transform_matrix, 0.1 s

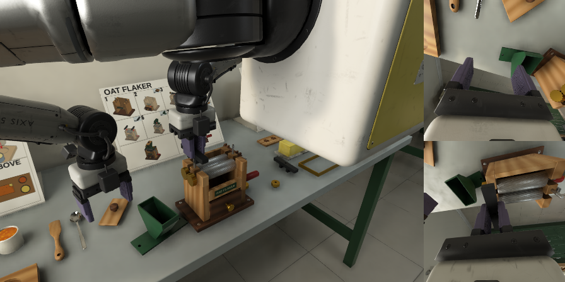R 285 114 1052, 0 0 -100, 1 -100 0, 17. L 290 326 987, 0 0 -100, 21 -98 0, 75. Base. Camera -189 381 1349, 74 -50 -45, -56 -83 -1
right matrix: 1.000 0.007 0.002 0.285 0.007 -1.000 0.001 0.114 0.002 0.000 -1.000 1.052; gripper: 0.017
left matrix: 0.979 0.205 0.000 0.290 0.205 -0.979 0.000 0.326 0.000 0.000 -1.000 0.987; gripper: 0.075
base: 0.000 0.000 0.000

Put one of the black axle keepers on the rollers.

right matrix: 1.000 -0.002 0.002 0.286 -0.002 -1.000 0.000 0.114 0.002 0.000 -1.000 1.049; gripper: 0.007
left matrix: 0.979 0.205 0.000 0.290 0.205 -0.979 0.000 0.325 0.000 0.000 -1.000 0.987
